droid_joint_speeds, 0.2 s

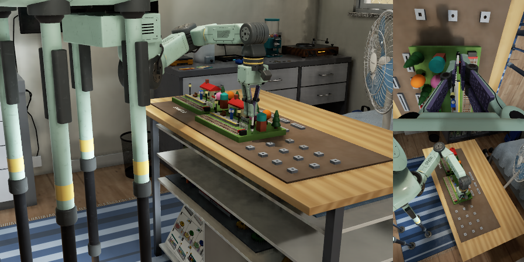R joints -28 99 75 130 73 95 3, 500 -220 101, 0 0 -100, -96 30 0, 7. Torso joints 620. Base. Camera -673 -1133 478, 68 67 -29, 70 -71 0

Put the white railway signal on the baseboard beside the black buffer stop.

[-0.01, -0.01, 0.02, 0.03, 0.02, -0.01, -0.01, 1.00, 0.000, 0.000, 0.000, 0.00]
